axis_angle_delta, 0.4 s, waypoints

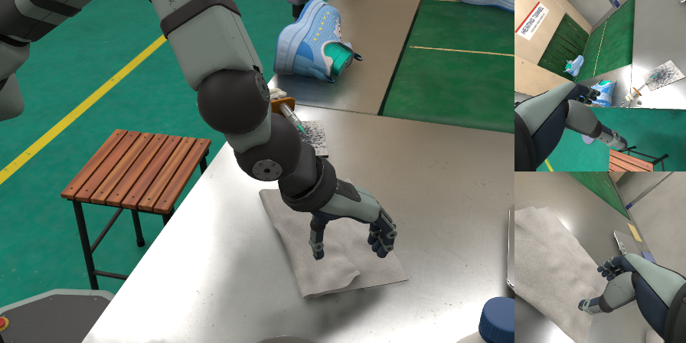R 443 -491 34, 1 0 -100, 98 -21 1, 59, tips 12 3 104, 17 75 105, 3 75 105, -10 76 102. L 434 -49 235, 0 0 -100, -100 0 0, 81, tips 13 10 103, 18 -89 104, 3 -89 105, -11 -90 102. Camera 130 -946 543, 32 75 -58, 90 -43 -5

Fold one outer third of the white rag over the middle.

right position: -0.2 -0.4 -1.2; rotation: -0.02 0.00 1.00 4.1; gripper: 6.0; thumb: 0.0 0.0 0.0; index: 0.0 0.0 0.0; middle: 0.0 0.0 0.0; ring: 0.0 0.0 0.0
left position: 0.0 0.0 0.0; rotation: -0.72 -0.69 -0.01 0.1
